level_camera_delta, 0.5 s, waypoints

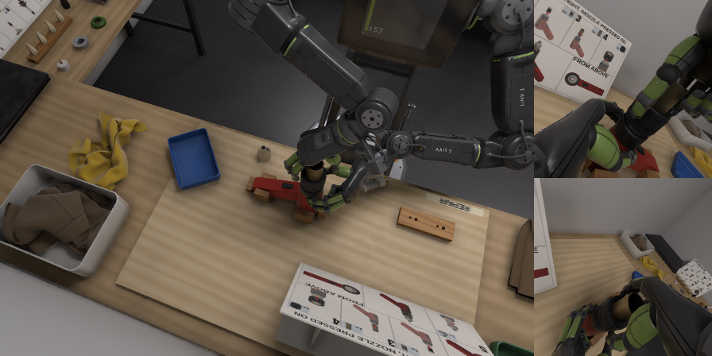R 76 754 366, 0 100 0, -99 0 -12, 66, tips 15 6 124, 24 88 125, 7 88 125, -10 40 66, -21 39 60. L 81 833 361, -93 34 9, 9 0 100, 52, tips 16 -15 124, 24 -82 125, 6 -84 125, -10 -43 56, -22 -42 51. Camera 962, -4 91 42, 100 4 0

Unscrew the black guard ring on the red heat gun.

R504500499500617500501t500500500i500500500m500501500r500500500l500501500 L501500500500500500485t501479496i499510499m500510498r500501500l501501500
